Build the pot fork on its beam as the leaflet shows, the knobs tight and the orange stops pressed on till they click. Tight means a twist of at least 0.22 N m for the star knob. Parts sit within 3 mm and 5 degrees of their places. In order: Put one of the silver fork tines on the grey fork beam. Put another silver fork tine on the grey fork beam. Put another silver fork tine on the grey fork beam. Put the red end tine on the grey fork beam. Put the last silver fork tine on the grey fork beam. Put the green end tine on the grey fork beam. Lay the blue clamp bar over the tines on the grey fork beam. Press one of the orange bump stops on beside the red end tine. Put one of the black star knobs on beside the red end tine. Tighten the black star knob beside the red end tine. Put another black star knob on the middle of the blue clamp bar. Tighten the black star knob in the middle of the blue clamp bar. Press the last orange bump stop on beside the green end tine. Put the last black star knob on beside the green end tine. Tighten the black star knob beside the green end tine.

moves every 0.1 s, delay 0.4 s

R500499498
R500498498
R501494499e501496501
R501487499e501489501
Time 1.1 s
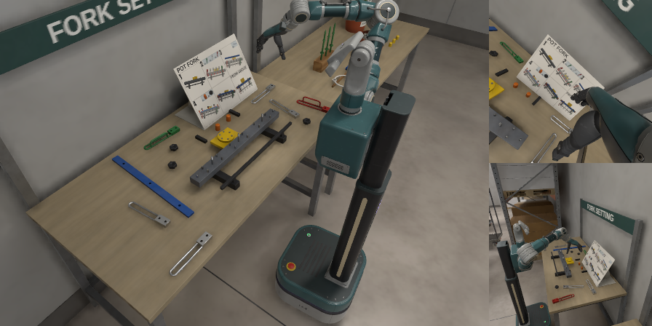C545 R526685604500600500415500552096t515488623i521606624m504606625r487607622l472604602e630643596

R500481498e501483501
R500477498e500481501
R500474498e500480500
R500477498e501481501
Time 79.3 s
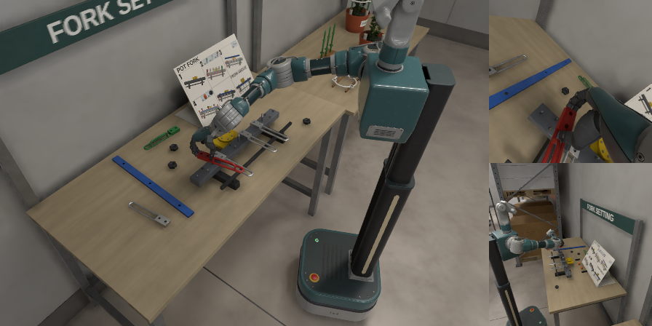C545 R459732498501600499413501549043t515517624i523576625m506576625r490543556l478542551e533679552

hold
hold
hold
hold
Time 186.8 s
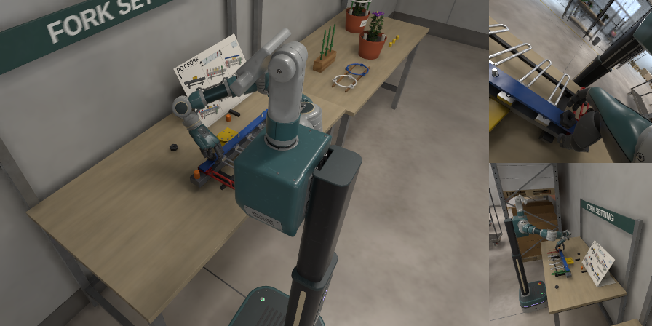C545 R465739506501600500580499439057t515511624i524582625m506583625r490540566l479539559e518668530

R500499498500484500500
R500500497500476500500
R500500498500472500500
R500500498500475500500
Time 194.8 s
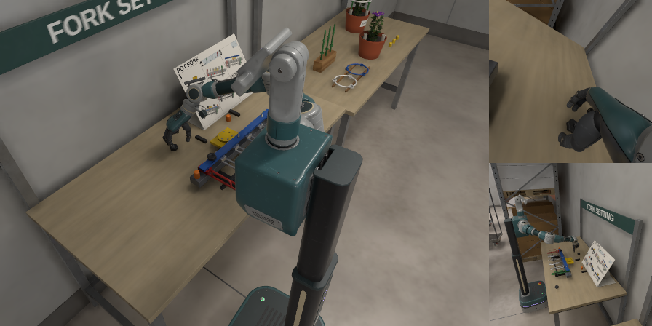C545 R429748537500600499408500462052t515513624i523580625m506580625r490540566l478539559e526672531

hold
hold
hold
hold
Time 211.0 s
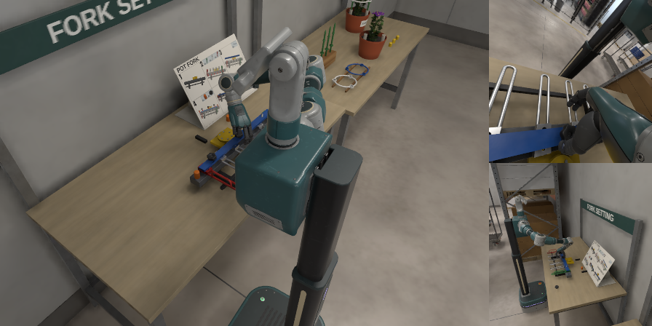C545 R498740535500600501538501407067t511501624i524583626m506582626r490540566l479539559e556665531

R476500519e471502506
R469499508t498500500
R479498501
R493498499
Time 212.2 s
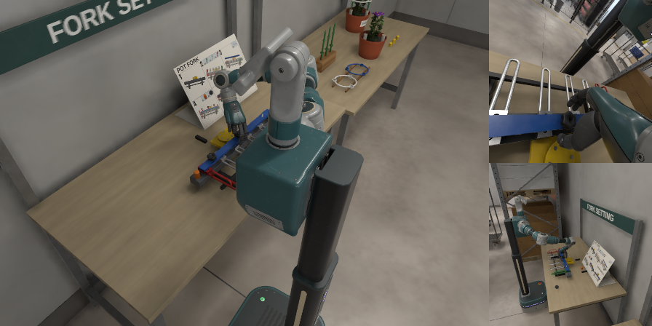C545 R492739540500600501538500407057t515511624i524583626m506583626r490540566l479539559e549665532

hold
R500499498500488500500
R500499498500477500500
R499499497499473500500
R499499498500476500500t500503500i500497500m500497500
R500499498500485500500t500505500i500495500m500494500
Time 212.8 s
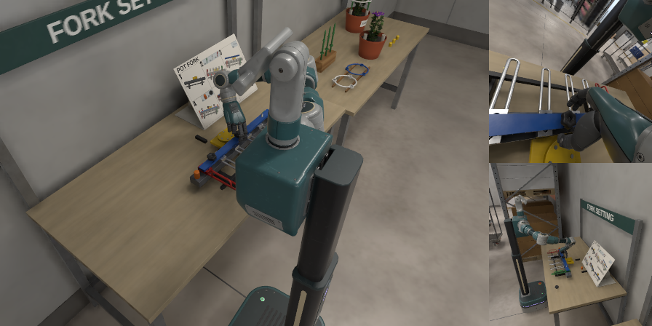C545 R492740540500600501539500408057t515511624i524583626m506583626r490540566l479539559e548665532

hold
Rt499504500i500495500m500494500
Rt499504500i500494500m500494500
Rt500504500m500494500
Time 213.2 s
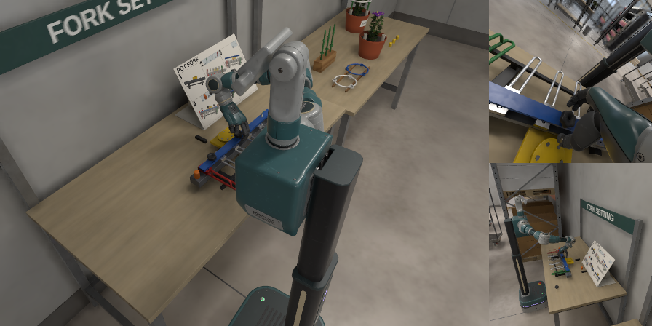C545 R491739540499600500569500428054t516512624i524581626m506581626r490540566l479539559e544666532

Rt500504500i500494500m501494500
Rt500504500i500494500m501494500
Rt500504500i500494500m500494500
Rt500505500i500494500m500499499
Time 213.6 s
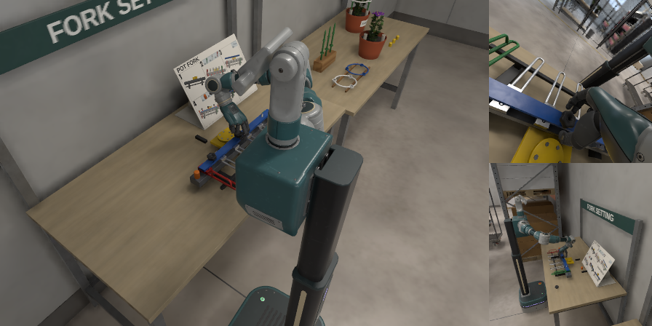C545 R491739540500600500571500429042t515517624i524574626m506573626r490540566l479539559e543666532

Rt500505500i500499500
Rt500505500
Rt500507498i499493498m500494498
Rt502523493i498483495m499485495r500500498l500500498
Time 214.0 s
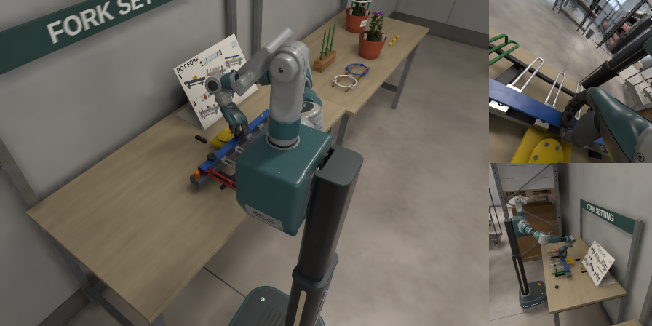C545 R491739539500600500570500429032t515522624i524569626m506568626r490540566l479539559e543666532

Rt504538483i497475491m499478490r500500497l501500497
Rt505542480i496474490m499477489
Rt505542480i496474490r500500497l501501497
Rm497477490r500500497
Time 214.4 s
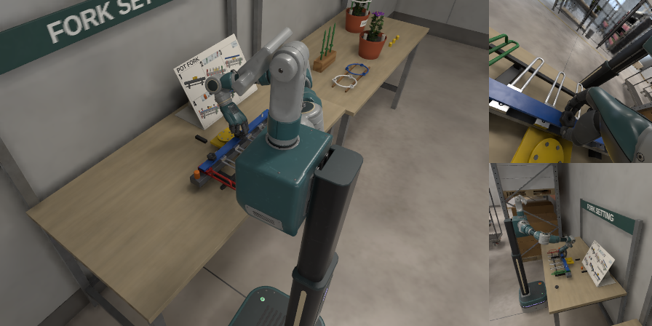C545 R491739539500600500570500429028t515525624i524569626m507569625r490540566l479539559e543666532

R500499499500501500500l500500498
R500499499500509500500r500500497l500500498
R499499499501518500500
R501499499501525500500m502481491r500501497l500501498
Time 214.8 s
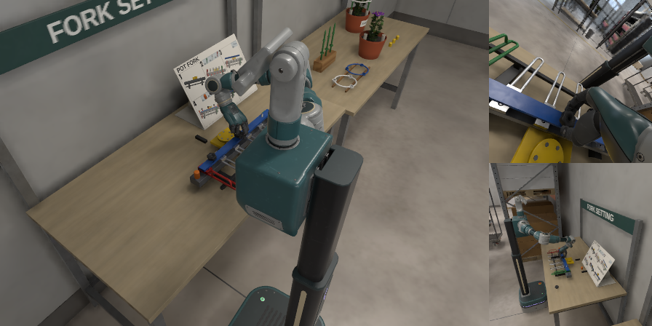C545 R491740539500600500570500429025t515527624i524567626m509567625r490540562l479540555e543666532

R501499498500529500500t507534485i495477492m503484493l500501498e513497499
R500499498500530500500t508533486i495478492m503485493r499501498
R500499499500530500500t510537483i495477491m502483492l500501499
R501499499500531501500t511541480i494475490m501480490r499501499
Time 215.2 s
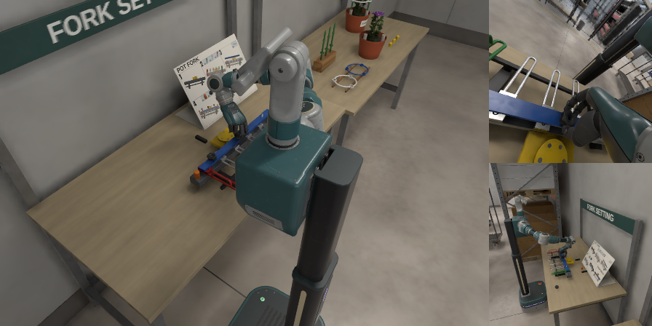C545 R491740540500600500557500418022t513528624i526567626m502564625r491540559l479540553e544666532

R501499499500531501500
R500498499501531500500t513541480r500502499
R500499499501531500500
R500499499500531501500
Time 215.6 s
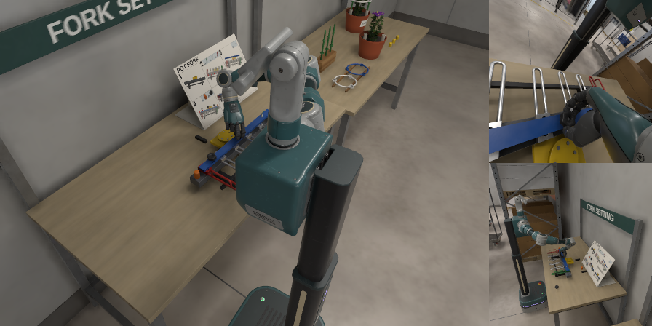C545 R491740540501600500517499401022t510528623i527565625m505565625r490541557l478541551e551665532

R500498499500532501500t517541480m498479490
R500498500501532500500t520541479
R500499500501531500500
R499498500501527501500t522541479
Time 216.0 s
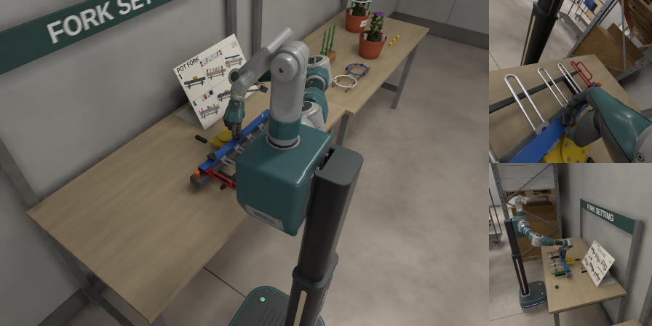C545 R491740539501600500472500404022t507528623i524564625m507565625r490543556l478542551e560664530

R499498500501521501500t523541479m498478490
R499498500501513501500t525542478m498478489
hold
hold
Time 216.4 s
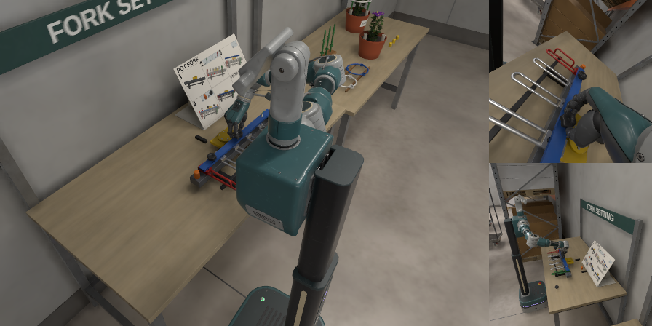C545 R492740539501600499434500425021t504529622i524563625m507566625r490543556l478542551e570662527

Rt519533487i496482493m498483493
Rt508512498i499494498m499494498
Rt500499500i500501500m500501500
Rm500501500
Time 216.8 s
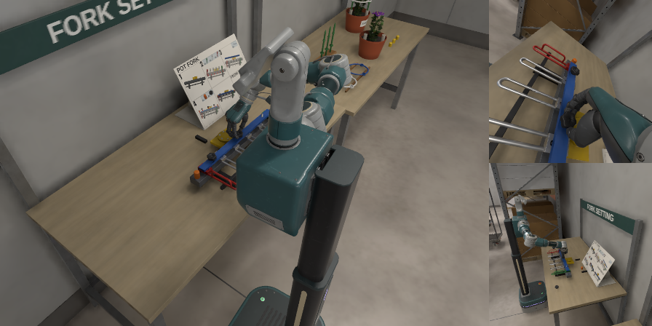C545 R491740539500600499424499435020t503529622i524563625m508565625r490543556l478542551e574660525

Rt501498500i499502500m500502500
Rt501498500i499502500m500502500
Rt503494500i499505500m500505500r500499501l500499501
Rt507490501i499511500m500510500r500500503l500499504
Rt508488501i499516499m499513500r500499504l500499503
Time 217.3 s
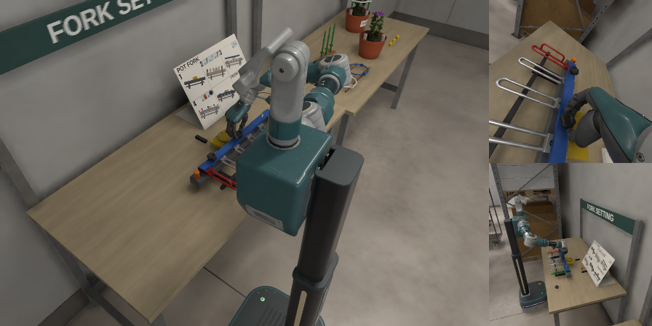C545 R491739539500600499423499436024t503527623i525566625m507567625r490543556l478542551e575660525

Rt508492502i499510500m499508500r500498507l501499506
Rt505496501i500503500
Rr500499504l501499504
Rt502500500r500500502
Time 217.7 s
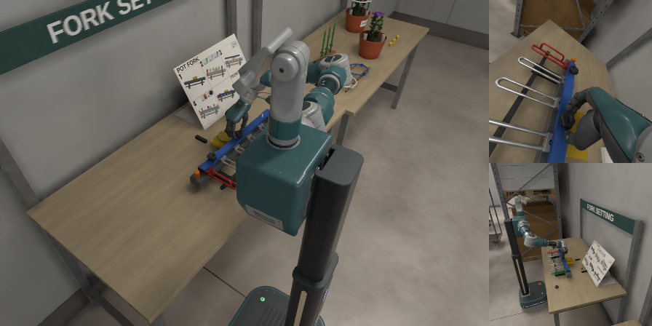C545 R491739540500600500423500436040t508519623i524574626m507575625r490542558l478540553e575660525

Rr500500502
Rl500500501
hold
hold
hold
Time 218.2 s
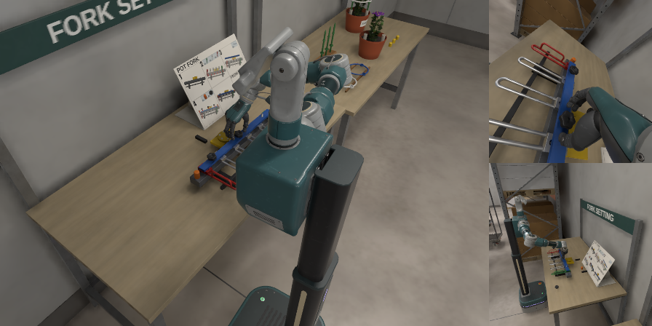C545 R491739540500600500423500436052t515513624i524580625m506580625r490540565l479539559e575660525

hold
R501499498
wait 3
R501490498500506500500
R501478499500512500500
R500467501501520500500
R499464504500527500500t500501500
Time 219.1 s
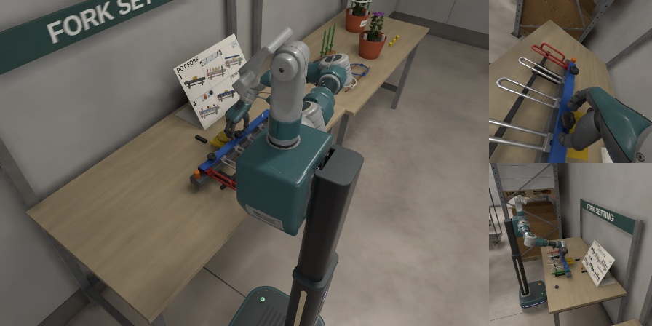C545 R491739540500600500423500436052t515513624i524580625m506580625r490540566l479539560e575660525

R498474510500533500500i500499500m500499500
R496488518500536500500
R494502524500538500500t500505500i500497500m500497500r500500499l500500499
R493511528500538500500t500502500i500498500m500498500r500499500l501500500
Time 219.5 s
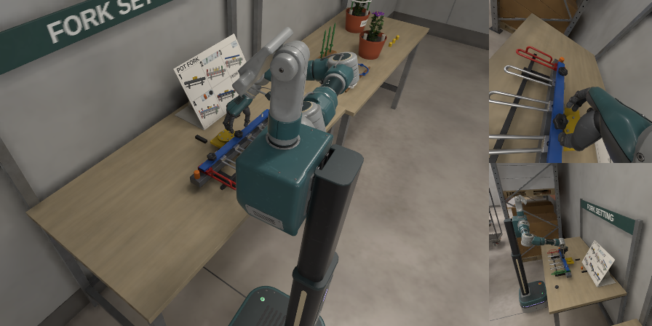C545 R491729540500600500411500454052t515513624i524580625m506580625r490540566l479539560e580657522

R493515529500538500500t500505500i500497500m500497500r500500499
R493516530500538500500t500501500i500499500m500499500r500500501
R493516530501539500500t500499500
R493516530501539500500t500499500
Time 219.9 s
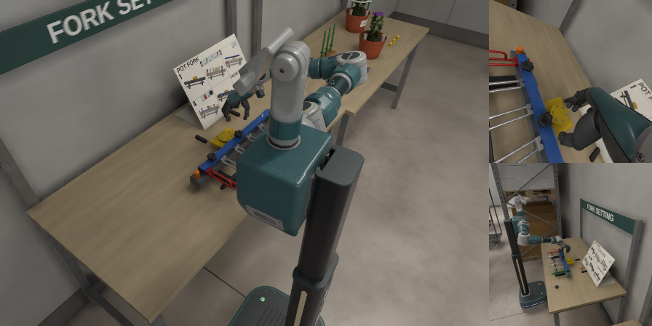C545 R490726549500600500400500506048t515516624i524579626m506579625r490540566l479539559e586654519

R493515530501538500500
R493516530501538499500t500501500i500499500m500499500e471512514
R493516530501539499500e466513514
R492515530501539499500e461513514
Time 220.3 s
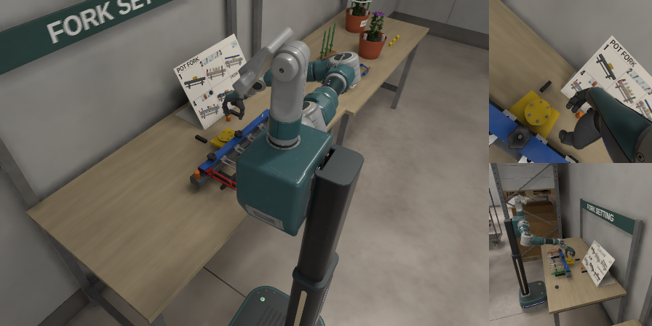C545 R487733562500600499418500558045t515517624i524577626m506577625r490540566l479539560e581657521

R493516529501539499500t500505499i500497499m500498499r500500499l500500499
R493515530501538499500t500502500i500498500m500498500l499500500
R494515528501537499500t500504500i500498500m500498500
R494514525500535499500t500499500
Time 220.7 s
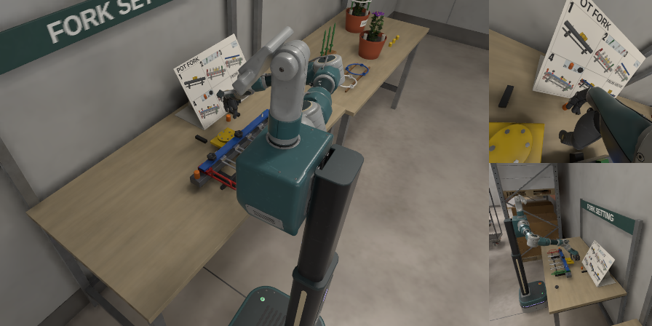C545 R483740576500600499461501592044t515517624i524576626m506576625r490540566l479539560e570662527

R496511519500528499500t500499500r500500501
R498507513501520499500l501500500
R500503506501511499500
hold
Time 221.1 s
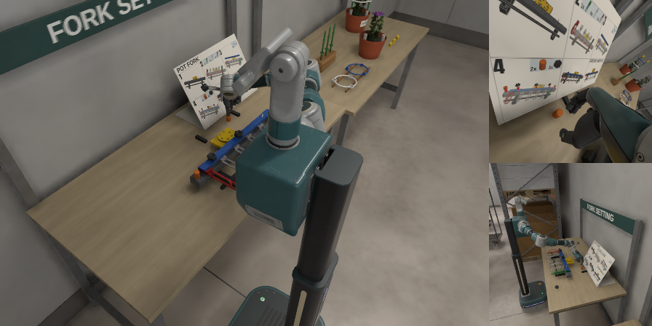C545 R480746589500600500514500599038t515521624i524574625m506574625r490540566l478539560e552668531

R501499498500500500500
hold
R500501499
R500509500
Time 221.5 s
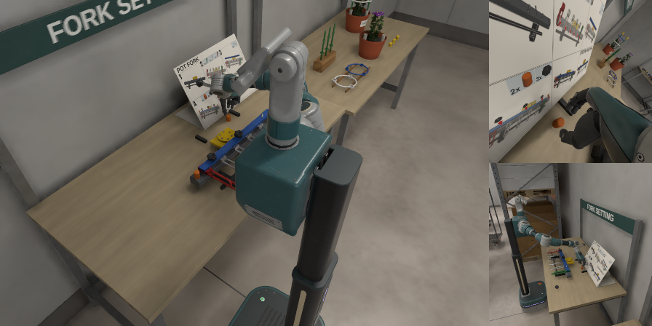C545 R479749594500600500538500592039t515520624i524574625m506574625r490540566l479539560e539673531

R500516500
R500519499
R500516499
R501513498e494504498
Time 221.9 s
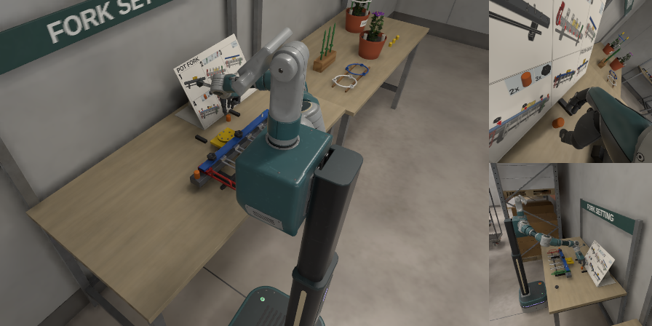C545 R479749594500600500538500593039t515520624i524574625m506574625r490540566l479539560e539673531

R500510498
hold
R500501499
hold
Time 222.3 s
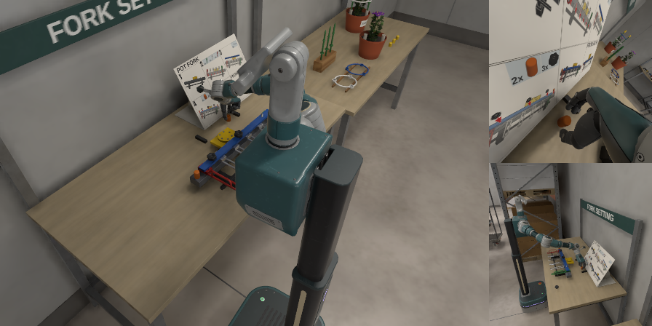C545 R479757594500600500538500593039t515520624i524574625m506574625r490540566l479539560e536677530

Rt500505500i500495500m500495500
hold
Ri500495500m500495500
Rt500504500i500495500m500495500
Ri500495500m500495500
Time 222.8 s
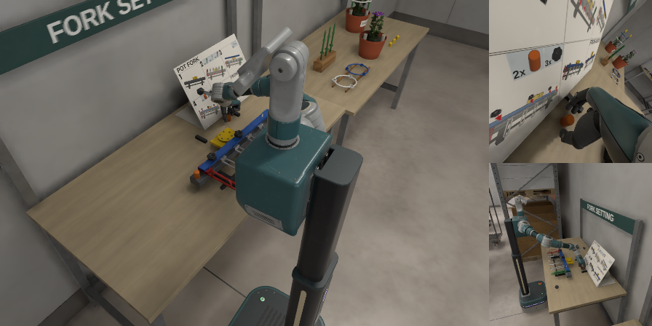C545 R479760595500600500538500593039t515520624i524574625m506574625r490540566l479539560e535677530

Rt500504500i500495500m500495500
Rt500504500i500495500m500495500
Rt500504500i500495500m500495500
Rt500504500i500495500m500495500
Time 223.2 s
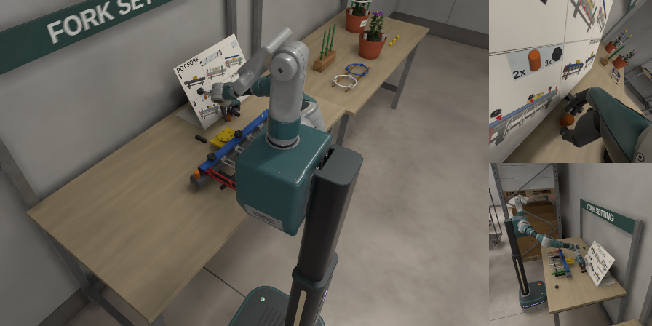C545 R479760595500600500538500593028t515525624i524568625m506568625r490540566l479539560e535677530

Rt500499500i500495500m500500499
Ri500494500m500501500
Rt500506499i499498499m500497499r500500499
Rt501515496i499496498m500493498r500500497l500500498
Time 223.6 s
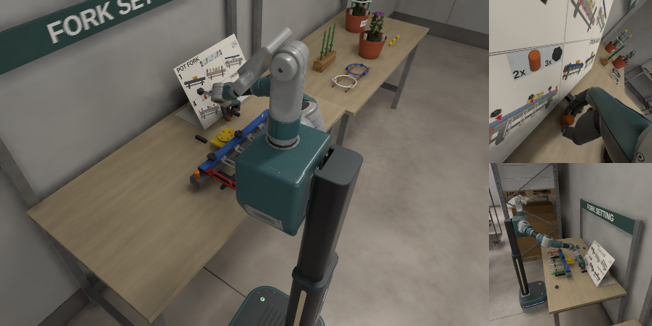C545 R479760594500600500538500593017t515529624i524561625m506561626r490540566l479539560e535677530

hold
Rt501514496i499495498m500493497r500500497l501500497
Rt501514496i498494498r500500497
Rr500500497l501501497
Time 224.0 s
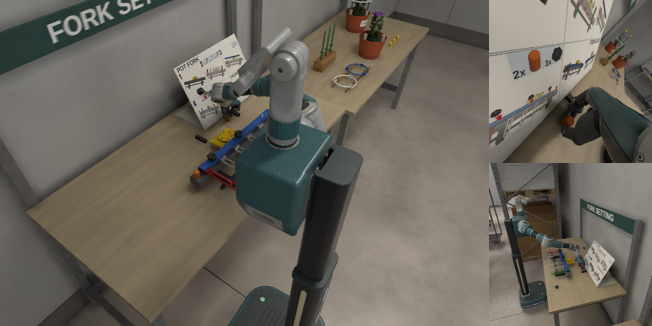C545 R479759595500600500538500593016t515528625i524557626m506561625r490540566l479539560e535677530

R500495498i499494498r500500497
R500488498r500500497l500500498
R501481498r500500497l500500498
R501477498
